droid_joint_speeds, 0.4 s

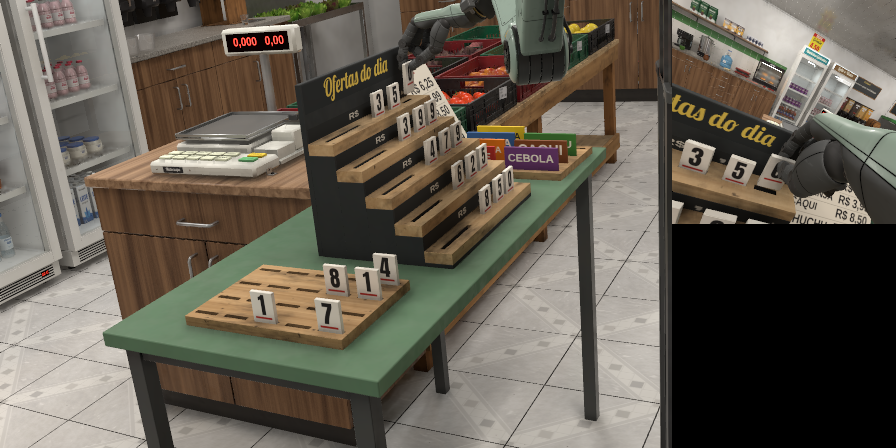R joints 77 25 88 50 -79 -41, 404 -550 1083, 42 4 -91, 82 -44 36, 0, tips 24 67 141, 28 88 151, 7 42 110, -13 46 71. Torso joints 787. Base. Camera 19 1319 1391, 30 -90 -32, -95 -27 -13

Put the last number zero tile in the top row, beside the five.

[-0.02, 0.04, -0.17, 0.05, 0.05, -0.13, 1.00, 0.000, 0.000, 0.000, 0.000, 0.000, 0.000, 0.000, 0.000, 0.000, 0.000, 0.000, 0.000, 0.000, 0.000, 0.000, 0.000]
